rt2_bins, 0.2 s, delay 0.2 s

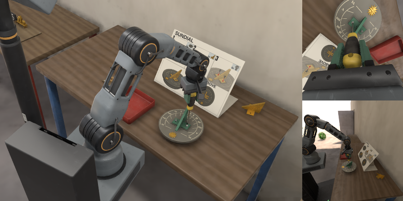R 475 -163 1064, 0 0 -100, -74 67 0, 31. Base. Camera -531 -476 1982, 66 33 -67, 47 -88 3

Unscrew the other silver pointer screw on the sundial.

0 128 128 123 128 128 153 253 128 128 128
